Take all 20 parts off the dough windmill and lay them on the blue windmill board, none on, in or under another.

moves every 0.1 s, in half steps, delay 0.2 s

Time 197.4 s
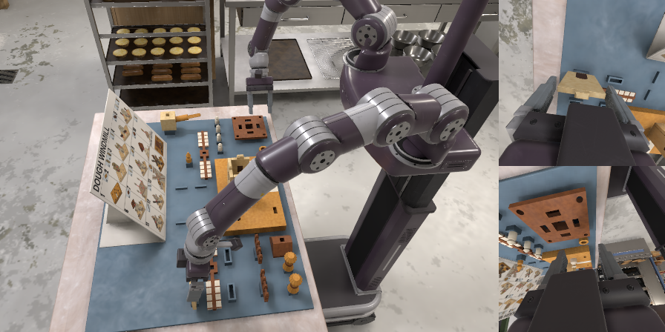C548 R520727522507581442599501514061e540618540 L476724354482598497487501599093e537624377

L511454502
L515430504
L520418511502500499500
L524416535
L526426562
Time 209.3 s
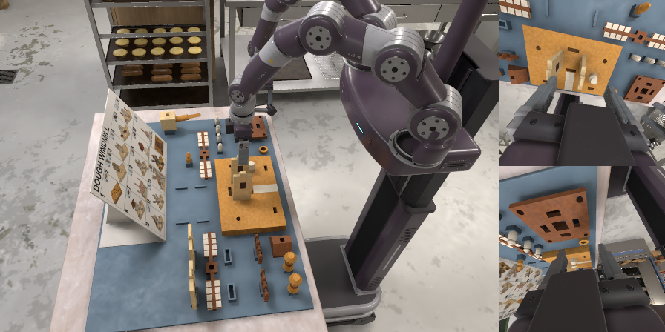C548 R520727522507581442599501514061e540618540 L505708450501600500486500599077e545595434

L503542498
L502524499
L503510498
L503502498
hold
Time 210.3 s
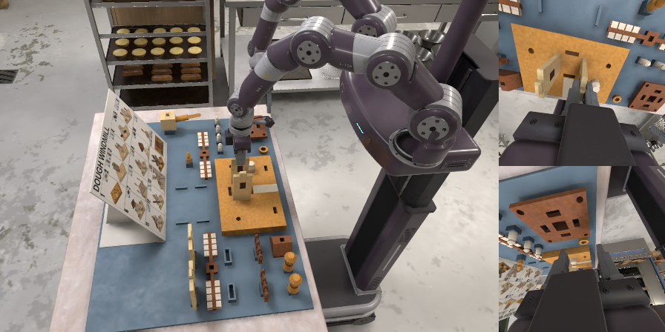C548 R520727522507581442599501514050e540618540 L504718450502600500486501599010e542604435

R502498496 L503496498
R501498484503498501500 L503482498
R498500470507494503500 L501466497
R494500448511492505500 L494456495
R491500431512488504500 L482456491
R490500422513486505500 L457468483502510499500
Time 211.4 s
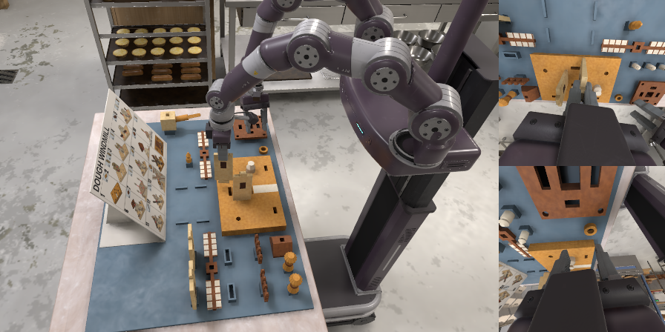C548 R515729497510590457596503529050e534613519 L490708443502600500504499600010e539603430

R488498419515486507500 L497500415498538501500
R488500419515486507500 L508502412498540501500
R486500427512486506500 L513502413500540500500
R490500439509488503500 L517502415500538500500
R493500458507492503500 L522502415498538501500
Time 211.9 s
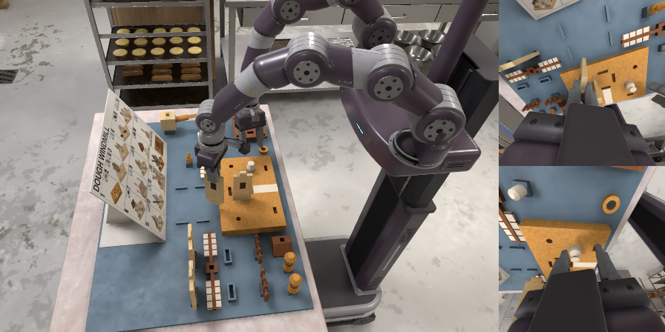C548 R512729475511595471591502542050e532610497 L486709421501600500539499592010e536604417

R496500473 L523502416498538501500
R499498488 L524502418497538499500
L524504418499538498500
R501498502501500502500 L522502419500538500500
L523502416498540501500
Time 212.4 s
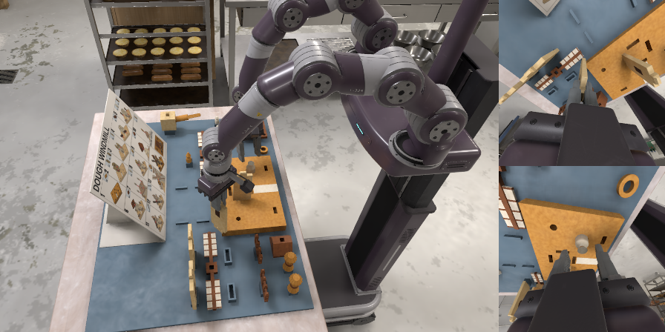C548 R510730466511596476588502547050e532610487 L491710399501600500569499572010e538601404

L524502415498540501500
L523504416499538498500
R503498501 L521504418499538498500
L521502418498538501500
L523500424498536501500
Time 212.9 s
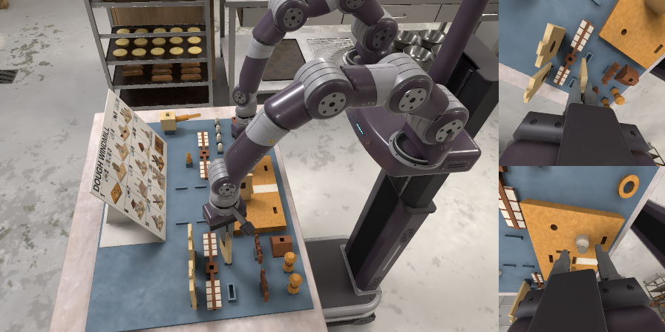C548 R510729466510597477588502547050e532610487 L496712376502600500590498543010e540601390

L522502429498534501500
L516500450498524501500
L510500469498516501500
L505498487
L503498498499502498500
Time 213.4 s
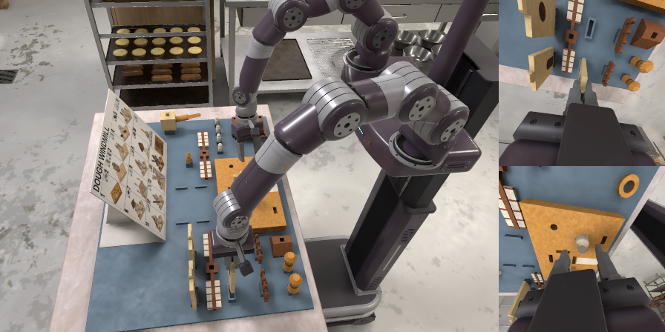C548 R510729466510597477588502547050e532610487 L501713358501600500599499515010e543603379

hold
hold
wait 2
R502498503 L502496503
R502498506 L502496506
hold
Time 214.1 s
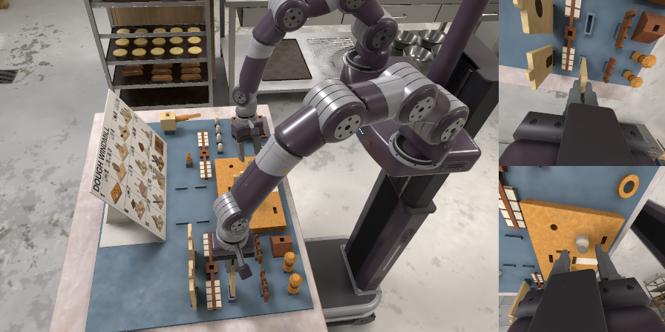C548 R510729466510597477588502547050e532610487 L501713357501600499599499513010e544603378

hold
hold
hold
R505512497499498498500 L502510499
R505526494 L502524499499500503500
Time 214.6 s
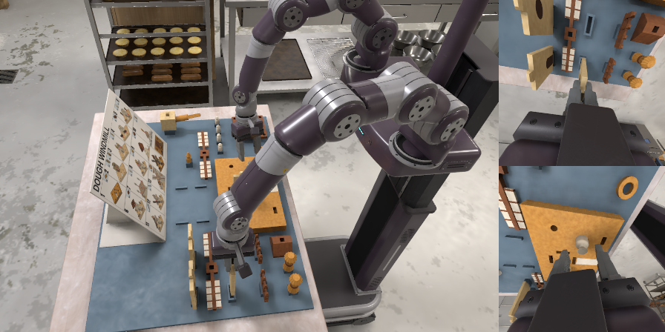C548 R510729467510597477588502547050e532610487 L501713358501600499599499513010e543603378

R506540491499500498500 L500528500
R508548490 L501524502
R507540493 L503518501
R507526495 L503516501
R504510499 L501510502
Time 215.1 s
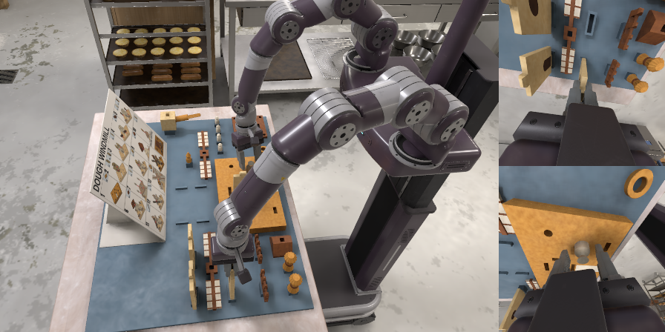C548 R511739464512596476588500547050e530618485 L501719357501600499599500513010e542608377

L502506503
hold
hold
hold
R503498501500500500471 L501502502500502500540
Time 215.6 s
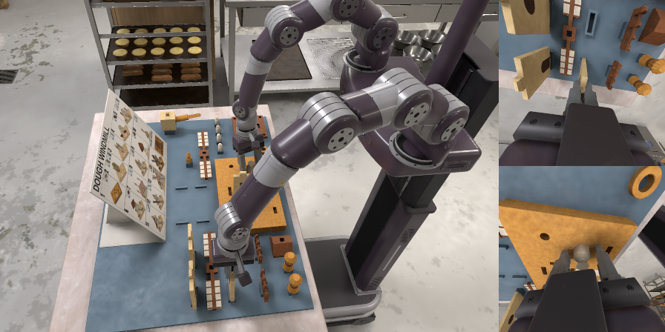C548 R512741464512596476588501547050e530621485 L501721357500600499599500513010e542610377

L501502502500502500540
L501498502500500500540
L504496502500500500530
L504496502
hold
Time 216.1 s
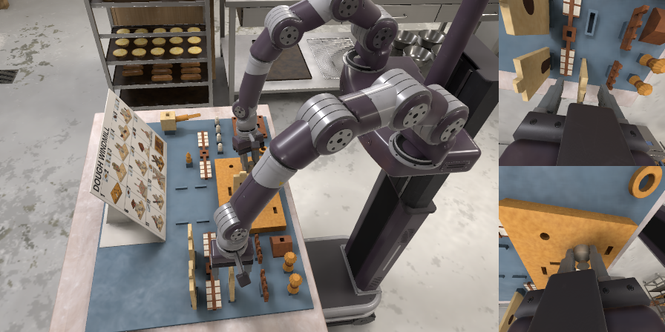C548 R512741464512596476588501547030e530621485 L501722357501600499599500513079e542610377

L501494502
R501488502 L501476502
R501474502 L502452503
R501464502 L505428507
R502460506 L509416513
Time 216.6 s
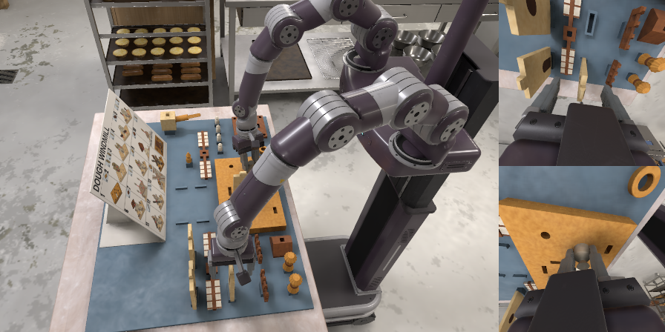C548 R511740464512596476588501547030e530621485 L501718357500600499599500513080e542609377

R498462528500506500500 L522424539
R493470553500510500500 L535448566
R489482573500510500500 L544476586502500499500
R488494581500510500500 L545498598
R488508581500512500500 L539510602502498499500
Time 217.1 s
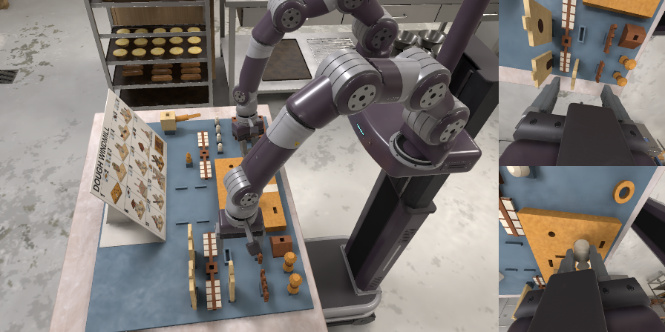C548 R510731471510596475590502543030e531612489 L506701367500600499599500513080e548592383

R487516577500512500500 L531512605
R491526562501510502500 L521512605
R495532545501508502500 L512512606
R497530524501506502500 L502512605
R500520510500504500500 L496512607504500499500
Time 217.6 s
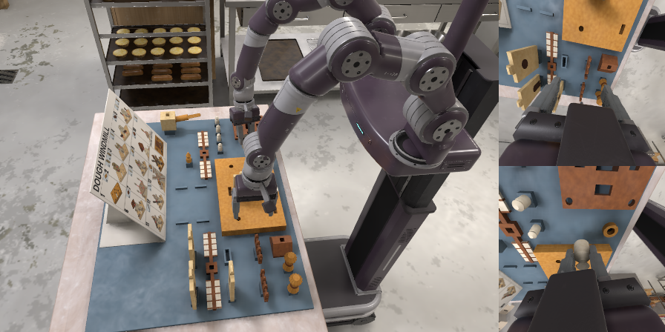C548 R507734489508596474594502535030e529614504 L513704391500600499599500514080e549586398

R501510502 L489514607
R502502499501502502500 L484514603
L479510597
L478508585
L483506563
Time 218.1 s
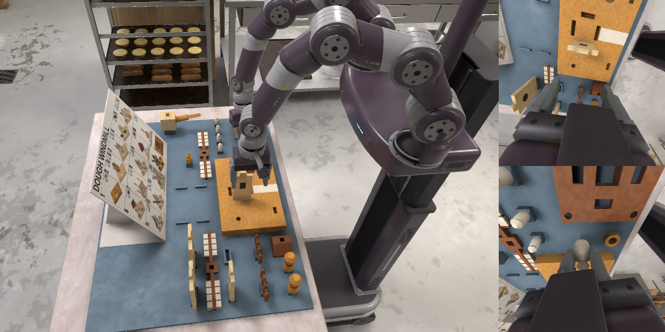C548 R506739493507596474595502531030e528619507 L511707419500600499599500514080e546589415

L488504540
L495502521
hold
hold
hold
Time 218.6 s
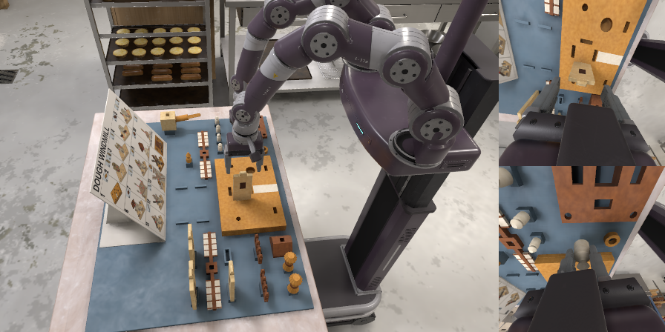C548 R506739493507596474595502531030e528619506 L507709434500600500599500514080e545593424

hold
hold
R501498497 L502500496
hold
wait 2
R502506499 L503508498
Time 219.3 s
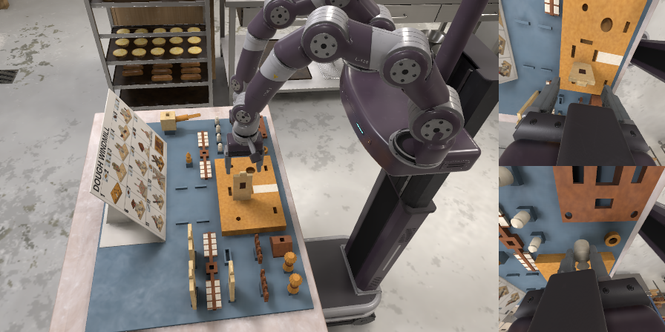C548 R506739493507596474595502531030e528619506 L507709433500600500599500514080e545593424

R502514499502500499500 L504522495
R502520499 L502540496
R502520499 L501552497
R502516499 L502544499
R502508499 L502526499
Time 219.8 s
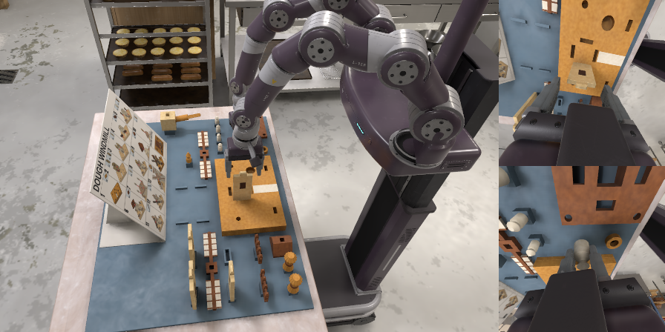C548 R506742492507596474595501531030e528622506 L507714433500600500599500514080e543597424

L504510499
hold
hold
hold
R503500498500500500540 L502498499501500502469
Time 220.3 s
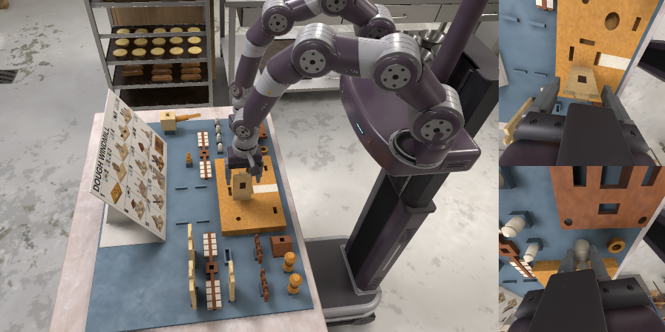C548 R506744492507596474595501531030e527624506 L507721433500600500599500514080e541602424

R503500498500500500540
R503500498500500500540
R502498499500500500535
hold
hold
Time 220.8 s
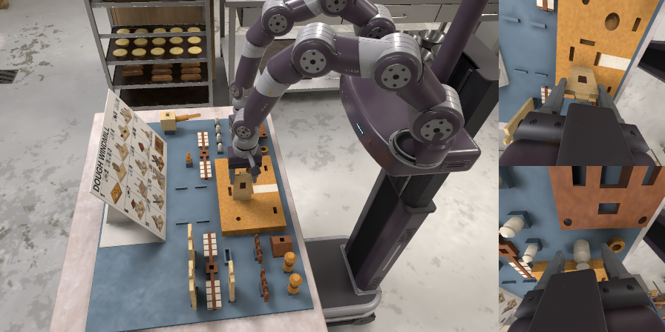C548 R506745492507596474595501531070e527624506 L507721433500600501599500514057e541602424

R502494499 L502496499
R501478504 L503484498
R500456510 L503468498
R500430514 L503456498500494500500
R502408518 L502452496500486500500
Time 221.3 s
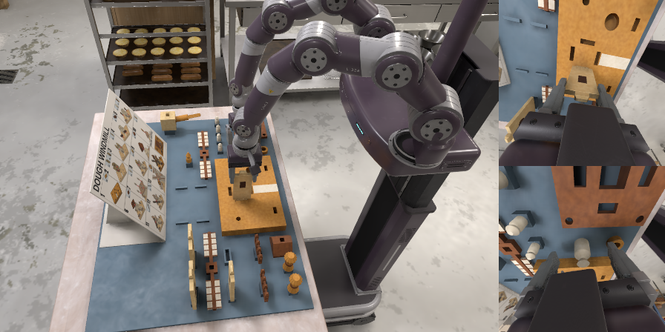C548 R506742493507596474595501531094e527623506 L507719433500600501599500514057e541601424

R513398515 L503458486500476500500
R524400510 L499466477500468500500
R528406505 L496476466500464500500
R528414502 L493484458500464500500
R524438500 L494492456500464500500
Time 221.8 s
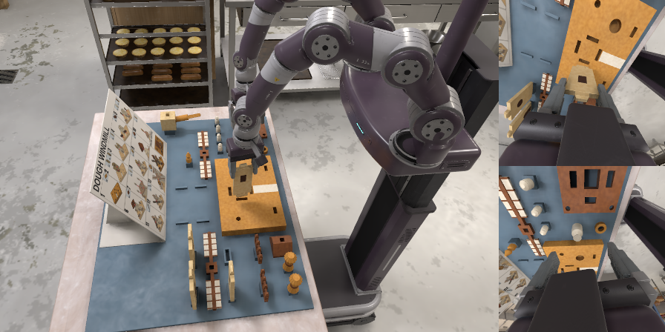C548 R508720497506596474595502531094e533601509 L507709430499600500595501530057e545593422

R517460500 L492496457500464500500
R509480499 L492500457500464500500
L495502457500464500500
L495504457500464500500
L495506457500464500500
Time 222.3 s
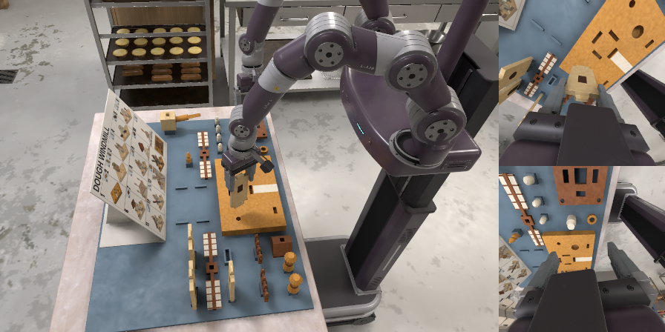C548 R512705497507596474595501531094e540588509 L504708418499600501578500563057e544592415

L495506457498464501500
L495506457498464501500
L496508459500464500500
R503498501 L495508457500464500500
L493508458500464500500
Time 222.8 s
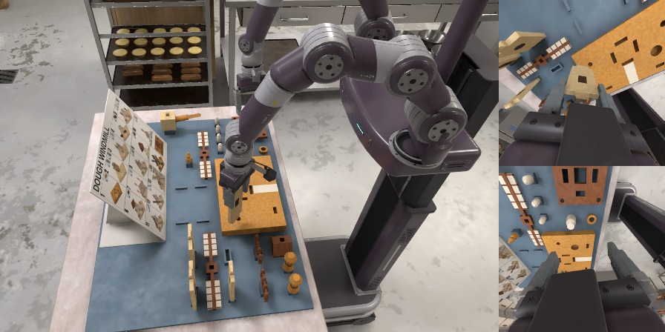C548 R512705497507596474595501531094e540588509 L502710407499600500552500585057e542594408

L493506458499464503500
L495506457499464503500
L495506457500464500500
L494506460500464500500
L494508460500464500500
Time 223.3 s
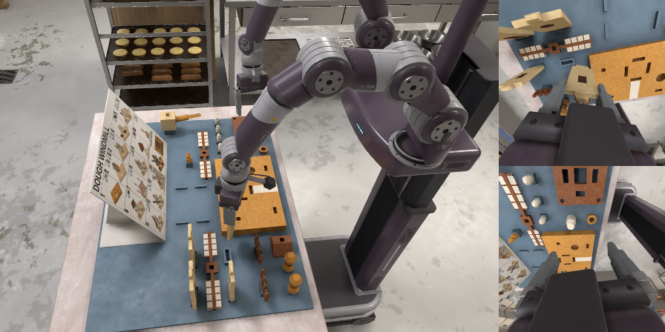C548 R512705498507596474595501531094e540588509 L500712395499600500520500598057e541597401

L494506463498468501500
L496506466498470501500
L496502473498478501500
L500502483500486500500
hold
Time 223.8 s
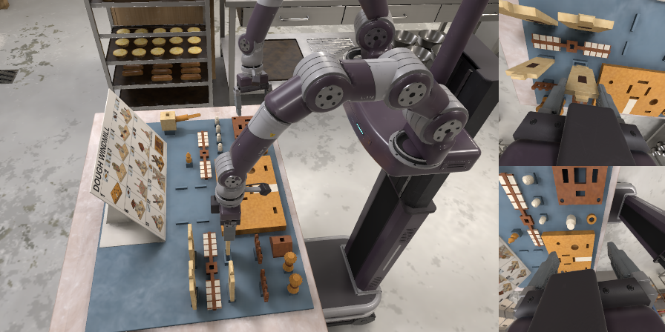C548 R512705497507596474595501531094e540588509 L498715385499600499490501599057e540601395

hold
hold
hold
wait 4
L503508501500498500500
L503520501502498499500
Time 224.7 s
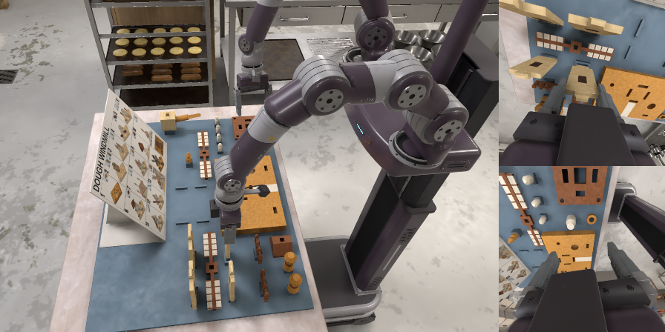C548 R512705497507596474595501531094e540588509 L498715384499600499486501599057e540602393

L503524501
L503524501
L503520501
L503516501
L503510501
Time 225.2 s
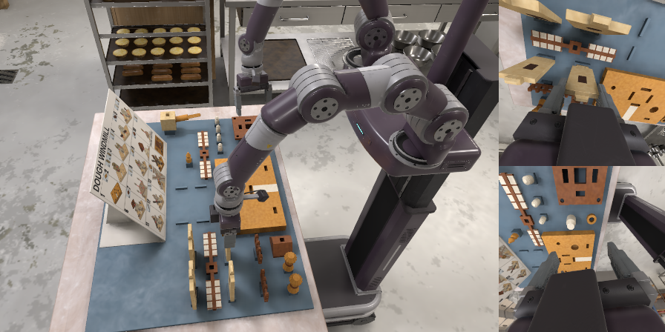C548 R512705497507596474595501531094e540588509 L498721384500600500485500599057e538606393

L503506501
hold
hold
hold
L503498501500500500537
hold
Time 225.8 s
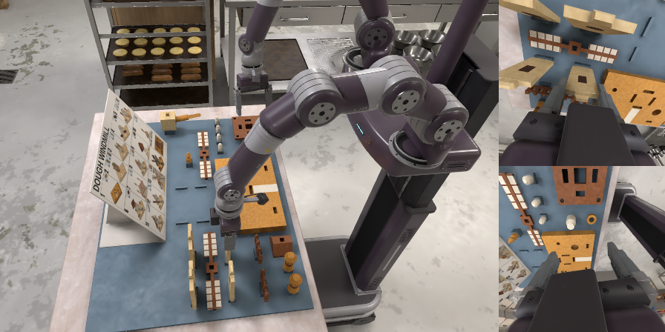C548 R512705497507596474595501531094e540588509 L498723384500600500485500599057e538609393

hold
hold
L502488499
L502470499
L506446501
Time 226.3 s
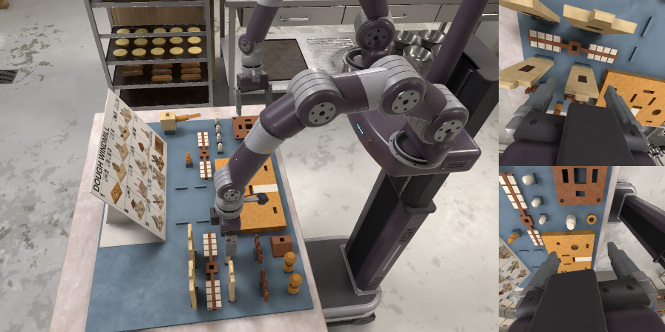C548 R512705498507596474595501531094e540588509 L498723384500600500485500599094e538609393

L514422503
L533414506
L562426509
L583442511
L591454513
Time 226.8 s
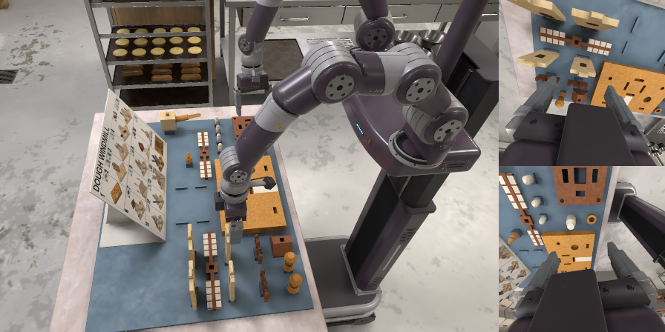C548 R512705497508596474595501531094e540588509 L500708385499600500485500599094e543595394

L591460513
L586466512
L570474510
L549482508
L528490505
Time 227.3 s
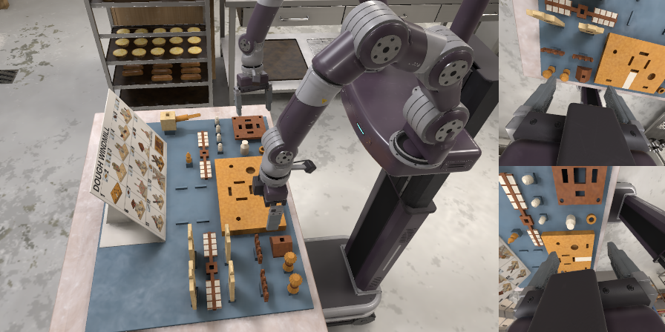C548 R513705498508596474595501531094e540588509 L524695388499600500485500599094e558577396

L513496501
hold
hold
L503498501
hold
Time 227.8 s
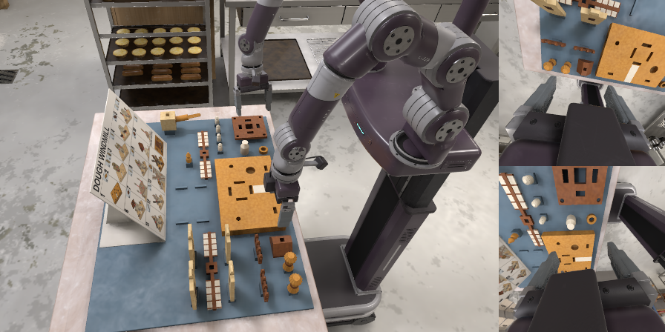C548 R512705497508596474595501531094e540588509 L529693389500600500485500599094e562574396

hold
hold
hold
hold
hold
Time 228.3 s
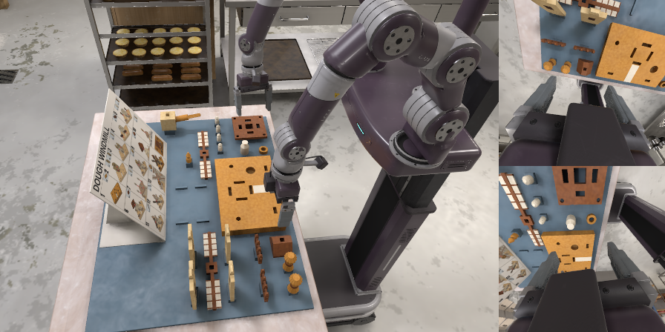C548 R513705498507596474595501531094e540588509 L529693389500600500485500599094e562574397

hold
hold
hold
hold
hold
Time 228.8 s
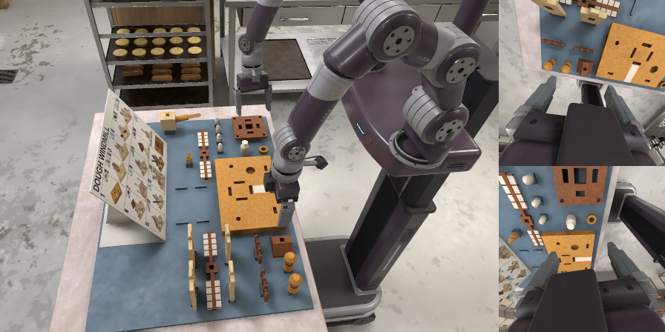C548 R512705497507596474595501531094e540588509 L529693389500600500485500599094e562574397

done
